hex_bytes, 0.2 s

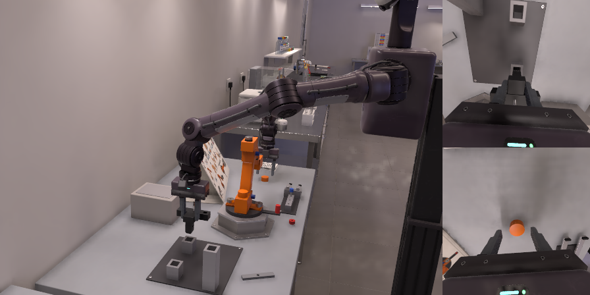R 238 684 1870, -4 99 -16, 96 -1 -28, 62. L -77 594 1198, 1 100 5, -96 0 28, 35. Base. Camera 1525, 1 29 96, 100 -4 0

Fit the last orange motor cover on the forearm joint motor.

80380D87D8157F77FC855800800800800800800FFF800800800
